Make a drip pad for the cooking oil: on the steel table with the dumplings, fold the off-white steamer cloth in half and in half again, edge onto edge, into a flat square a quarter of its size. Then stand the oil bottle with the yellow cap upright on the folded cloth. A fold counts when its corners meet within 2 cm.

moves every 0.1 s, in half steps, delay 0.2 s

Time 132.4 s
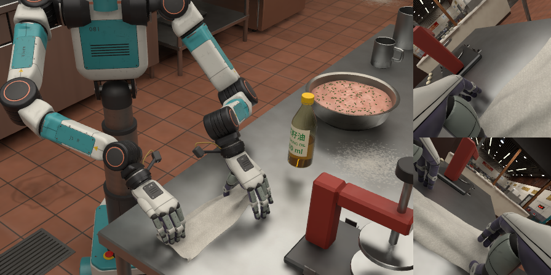C533 R483722487523596484566473430036t515522622i521573623m504573623r488573620l472574608e385670549 L527725515500600499433501574093t515514621i522397619m504393623r487395620l472399599e527700611

R478512523 L474510528
R479512522 L474510528t501496501m500501500
R483512517t500491501 L481510523
R488504511 L487500515
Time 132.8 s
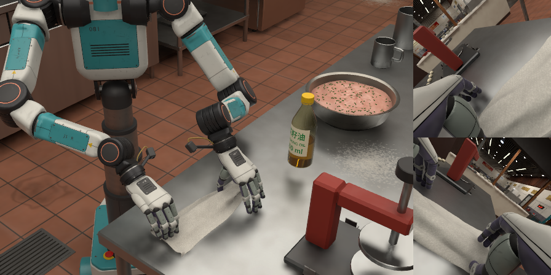C533 R479722491523596483566472430036t515522622i521573623m504573623r488573620l472574608e379671550 L522725520500600499432500574093t515511622i522397619m504394623r487395620l472399599e527702615

R492488506 L494484508
R500470500506500505500 L499464502
R505454497518500515500t500500501 L501448498t500501500
R507454495520500519500t500507499i500499500m500499499r500499500l500499500 L504452495t500498500i500503501m500504500r500503500l500502501
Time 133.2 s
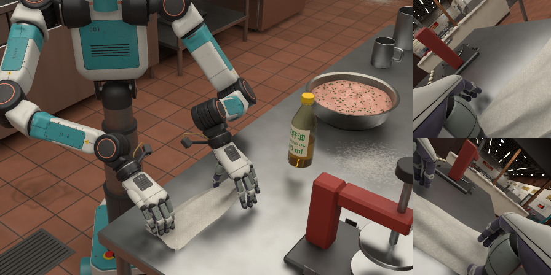C533 R477721493522596485566474429043t515515623i521573623m504573623r488573620l472574608e375672550 L520723523500600500433501574093t515508622i522397619m504395623r487395620l472399599e527703616

R505468497514500514500m500498499r500497500l500497500e527454483 L505468497t500494500i500506502m500507500r500506500l500505503
R503484497t501513497i500496500m500495499r500493500l500494500 L501482498t500491500i500509503m500510500r500509499l500507504
R501492498502500501500t500504499i500499500m500500501r500500499l500501500 L501490498t499490499i500510502m500511500r500510499l500507503
Rt501506499i500498500m500499500r500502500 Lt499491499i500510502m500511500r500510499l500507503
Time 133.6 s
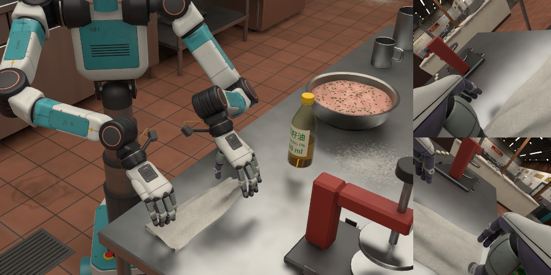C533 R478713492511599496568490427037t515520622i521572623m504571622r488571620l472572608e380661546 L520714522501600499433501574089t516504623i521401621m504400623r487400620l472402600e528700613

Rt500498501i500501500m500502500l501502500 Lt500490499i500510501m500511500r500510500l500508503
Ri500501500l500501500 L499500502t500490500i500510501m500511500r500510500
Lt500491500i500510500m500511500r500511500l501507502
Lt500493500i500511500m500511500r500511500l501508502
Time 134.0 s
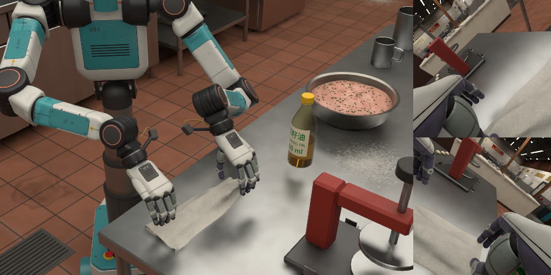C533 R478712492511599497568490427030t515525622i521570623m504570623r488572619l473573608e381660546 L520713522501600499433501574064t515493622i521414623m504414623r487412619l472412604e528700612

Lt500495500i500510500m500505500r500511500l500509502
L499502502t500495500i500504500m500505500r500505500l500509502
Lt500494500i500503500m500504500r500504500l500503501
Lt500503500m500501500l500503500
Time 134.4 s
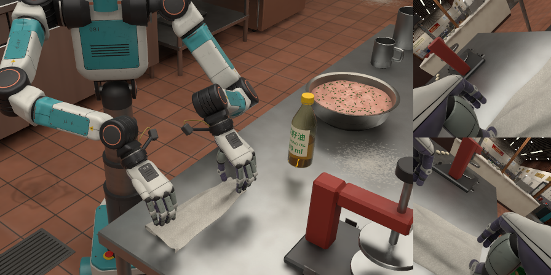C533 R478712492511599497568490427033t515524622i521571623m504571623r488572620l472574608e381660546 L520713522501600499433501574043t515484622i521427623m504425623r487426619l472421607e528700612

L500498500t500498499i499505499m500502499l500502500
Lt499500500i500501500m500501500l500501500
Lt500497500l500501500
Lt500496500
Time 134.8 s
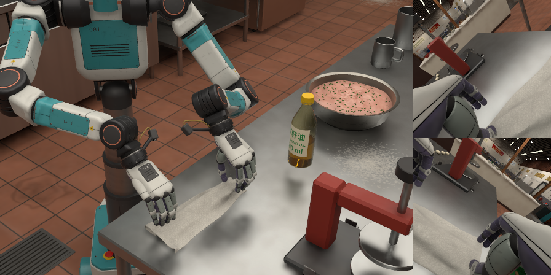C533 R478712492511599497568490427033t515524622i521571623m504571623r488572620l472574608e381660546 L520713522501600499433501574038t515482622i521430623m504428623r487428619l472426607e528700612

Rt500502500m500499500r500498500l500497500 Li500501500m500501500r500502500l500503500
R503500497502498501500t500506500i500496500m500496500r500494500l500494500 L498500499500502500500t500499500m500502500r500501500l500504500
R506502492500496503500l500494500 L497502497t500497500i500505500m500505500r500504500l500507500
R513504487502494504500t500505500i500496500m500496500r500494500l500494500 L495504493502504501500t500496500m500505500r500505500l500507500
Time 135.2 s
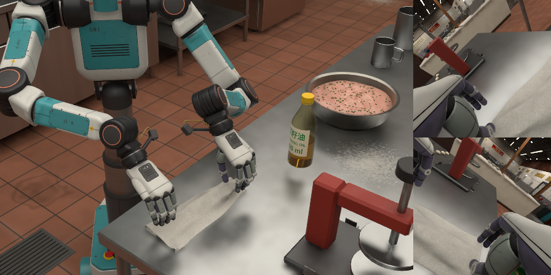C533 R478713492510599497568490427032t515524622i521571623m504571623r488571620l472572608e381660546 L520713522501600499433501574034t515478622i521429623m504429623r487429619l472428607e528700612

R517506483502492507500t500504500i500496500m500496500r500494500l500494500 L493504489502506501500t500496500i500505500m500505500r500505500l500506500e504494493
R522506480502492507500t500504500i500496500m500496500r500494500 L495504488502506501500t500496501i500505500m500505500r500505500l500505500
R524506478502492507500t500504500i500496500m500496500r500494500l500495500 L495506488503506503500t500496500i500505499m500505500r500505500
R522506477504492508500t500504500i500496499m500496500l500496500 L492506488503506503500t500495500i500505499m500505500r500505500l500503500
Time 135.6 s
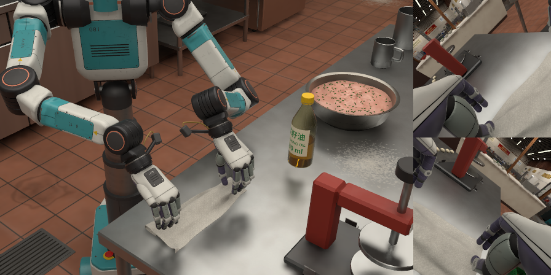C533 R481714489506600499572495431020t515531622i521566623m504565623r488563620l472564608e387659546 L519714520500600500435500576025t515474622i521435623m504435623r487434619l472435607e528700611

R519508477502490510500t500504500i500496499m500496500 L492506488502506501500t500494500m500505500r500505500l500503500
R521508478501490508500t499504500i500497499m500496500 L493506489502506501500i500501500m500504500r500504500
R521508481502492507500i500499500m500496500 L495506491502506501500t500495500
R516512484502494504500i500501501 L495512493502504501500t500495500
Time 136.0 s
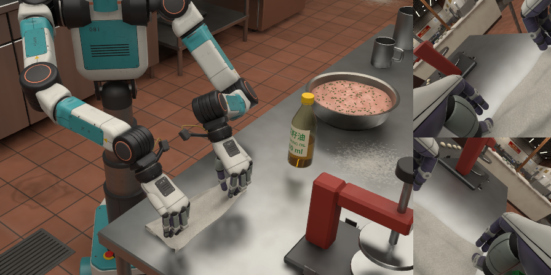C533 R485716484500600502577501436010t516536622i521561622m504560623r488558620l472560608e400658547 L518716517499600502439498579013t515468622i521440622m504441623r487441619l472440608e528699609

R509518492500496503500t500501500i500501500 L495516496t500495500i500501500
R501522498i500499500 L496520499
R499522502 L497522503
R496520502 L496522505t500498499m500501500
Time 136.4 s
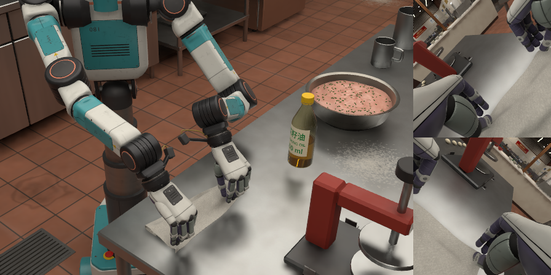C533 R488719481497600503579504439006t515538622i521561622m504557623r488558620l472560608e415656552 L516719516498600503441496581006t515463622i521440622m504443623r487442619l472440608e527699608

R497518503i500498500 L496518505t499500500i500502500
R496514502i500498500 L497512503
R499508502 L499506502
Ri500499500 L499502502
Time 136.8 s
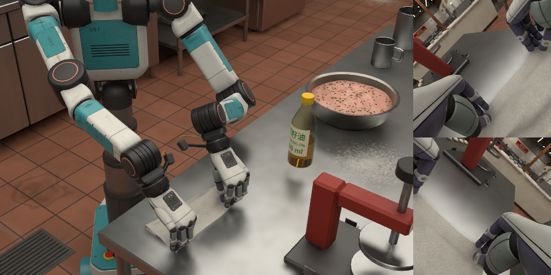C533 R488724482497600503579504439005t515538622i521559622m504557623r488558620l472560608e416658553 L516724516498600503441496581004t515461622i521442622m504443623r487442619l472440608e526701610

Lm500499500
hold
Rm500501501
hold
R499502502 L500504500
R499506502 L500508500
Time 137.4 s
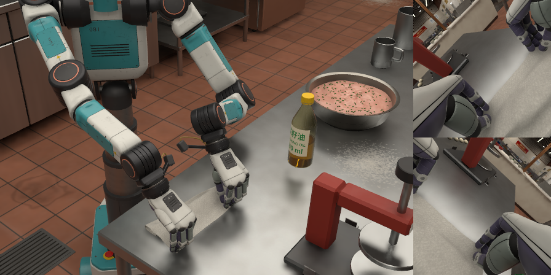C533 R488724482497600503579504439004t515538622i521558622m504556623r488558620l472560608e417659554 L516724517498600503441496581004t515462622i521443622m504443623r487442619l472440608e526701610

L499510502
R500508500m500502501 L499512502502502501500
Lt501500500
Lt501501500
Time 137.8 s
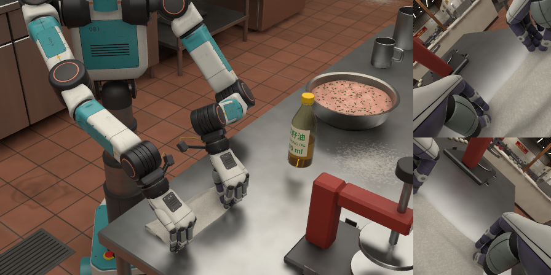C533 R488724482497600502579504439004t515538622i521558622m504556622r488558620l472560608e417659554 L516725516498600503441497581003t514462622i521443622m504443622r487442619l472440608e525701611

Rm499503501
Rm499504501
hold
Rm500504502 Lt502501501m499498502
R497508500t501497500i500502500m500506502r500502500l501502500 Lt502504501i500498501m499495502r500498500l500498500
R496510502t501496500m500507502 L500512503500498500500m499494502
R495510503r500501500 L498512506
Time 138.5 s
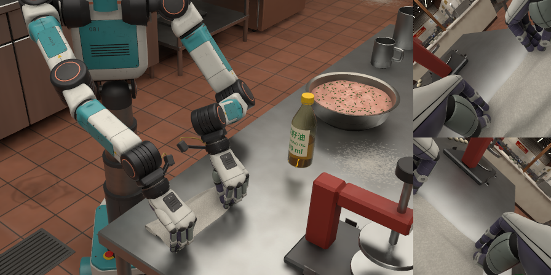C533 R488724482497600502579504439004t515538622i521558622m504556622r488558620l472560608e418659554 L516725516498600503442497581003t515462622i521442622m504444622r487442619l472440608e526701611

R495510503t500494500i500503500m500510502r500503500l500503500 L496512507t501507501i500497501m500490502r500497500l501497500
R495510503i500502500r500502500l500502500 L496512507i500499500m500492502r500499500l501499500
R493512505t500492500i500505500m500512502r500505500l500505500 L496512507t501510502i500496501m500488502r500496500l500496500
R493512505500502500500t500495501i500503501m500511503r500502500l500502500 L495512506t500509502i500498500m500490502r500498500l500498500
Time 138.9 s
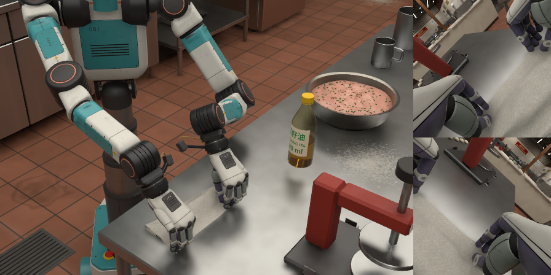C533 R487725482497600502579504439010t515534621i521560622m504559622r488561620l473563608e415660553 L515725517498600502441497581007t516463621i521440622m504441622r487439619l472437608e525702611

R493512505t500493501i500507501m500514503r500505500l500505500 L495514506t500514502i500495501m500487502r500495500l500495500
R493512505i500507501m500514503l500504500 L495514506t500514502r500498500l500498500
R492514504t500493500i500509500m500515502r500505500l500505500 L496512507t500519502i500492500m499485502r500496500l500496500
R492514504t500496500i500505500m500512502r500502500l500502500 L498514506501500498500m499492502r500498500l500498500
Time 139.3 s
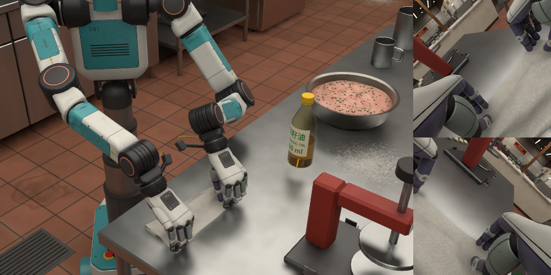C533 R486724483498600501579503439022t515528622i521565623m504565622r487565620l473567608e411661552 L515725518498600502441498581015t516466621i521438623m504434622r487435619l473433608e525702612

R493514505503500500500t500493500i500507499m500513502r500504500l500504500 L498514506t499515501i500494500m500490501r500495500l500496500
R493514505i500506499m500512502 L496514507t499512501i500498499
R493514505502500501500t500491500i500508499m500514501r500505500l500504500 L498516506t498514501i500496500m500490501r500494500l501497500
R493514505t500491500i500504500m500514501r500504500l500504500 L498514506l501498500
